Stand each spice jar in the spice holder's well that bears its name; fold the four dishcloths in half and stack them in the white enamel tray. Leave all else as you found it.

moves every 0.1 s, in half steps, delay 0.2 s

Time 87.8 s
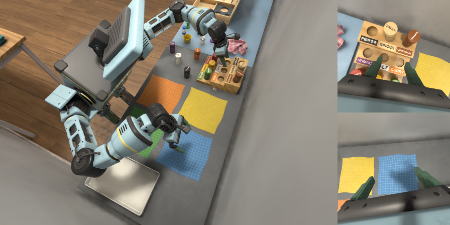C563 R511678306548587488476500403110e420654276 L572691430542589483461501408061e503655502

L416510506500526502500
L416510506500526500500
L416510506500526500500
L416510506500526500500
L416508504500526500500
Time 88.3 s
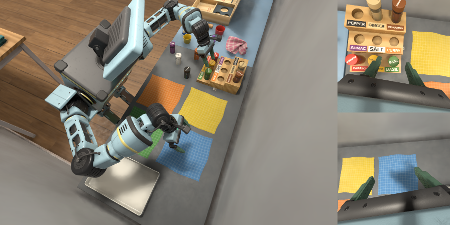C563 R510678306548587488476500403110e420654276 L549694431538589473441500419065e493661514

L418508504498524502500
L420512506498524502500
L424516506500522500500
L446528503500516500500
L470542503500510500500
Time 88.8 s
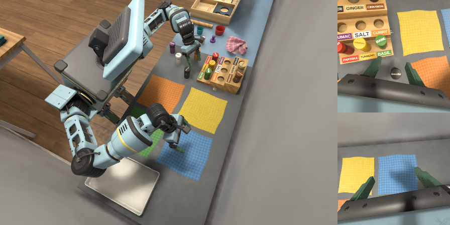C563 R510678306548587488476500403110e420654276 L527696433531588464424500435065e484669523

L488544501
L496534500
L498520500
hold
hold
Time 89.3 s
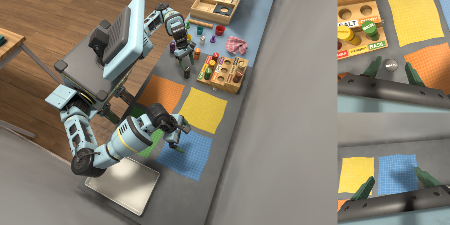C563 R510678306548587488476500403110e420654276 L521706433529588463420500439065e480673525

hold
L502508500
L502516500
L500524500
L500530500
L500534500
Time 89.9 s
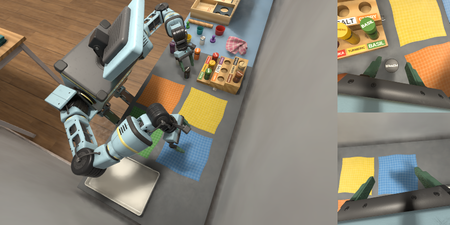C563 R510678306548587488476500403110e420654276 L521708433529588463420500439065e480673525

L500534500
L500534502
L500534500
L500528500
L500516500
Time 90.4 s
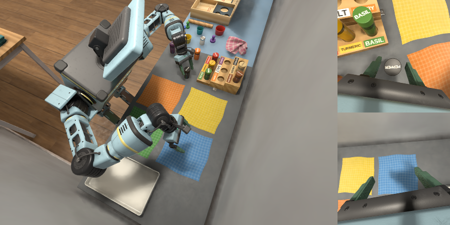C563 R510678306548587488476500403110e420654276 L521716433529588463421500439065e479675526

hold
L500502500
hold
hold
L500500500500500500460
L500500500500500500460
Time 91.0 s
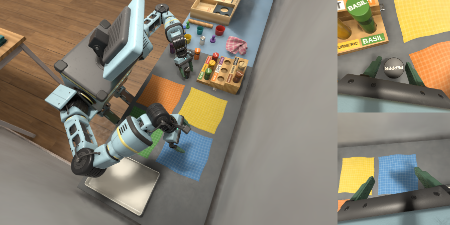C563 R510678306548587488476500403110e420654276 L521721433529588463421500439065e478675526

L500500500500500500460
L500500500500500502460
L500500500500500502490
L500500500500500500490
L500500500500500500490
